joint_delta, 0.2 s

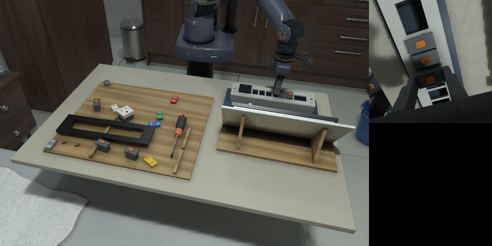R joints -39 51 68 0 60 -44, 481 347 82, 1 1 -100, 99 -11 1, 43. Torso joints 492. Base. Camera 1483 125 715, -76 -10 -64, -14 99 0

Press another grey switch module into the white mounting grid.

R499509502500490501490 B500500500
